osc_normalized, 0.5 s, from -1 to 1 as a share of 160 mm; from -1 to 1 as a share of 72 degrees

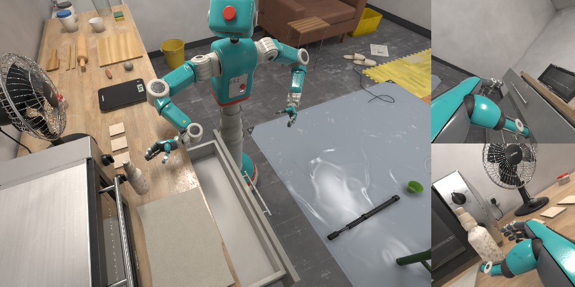R 367 -431 991, 76 -64 -5, -64 -76 5, 51, tips 10 1 82, 14 61 83, 3 61 83, -8 61 80, -18 62 71. L 281 125 871, 16 -99 4, -99 -16 -2, 63, tips 10 8 81, 14 -69 82, 3 -70 83, -8 -70 80, -19 -69 68. Camera 857 -378 1588, -61 19 -77, 37 93 -6

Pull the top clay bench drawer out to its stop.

[-0.037, -0.037, -0.017, -0.003, 0.030, -0.016, -0.61, 0.000, 0.000, 0.000, 0.000, 0.000, 0.000, 0.000, 0.000, 0.000, 0.000, 0.000, 0.000, 0.000, 0.000, 0.000, 0.008, -0.004, 0.000, 0.007, -0.001, 0.003, -1.00, 0.000, -0.016, 0.003, 0.000, 0.016, 0.003, 0.000, 0.016, 0.000, 0.000, 0.016, 0.000, 0.000, 0.013, 0.006]
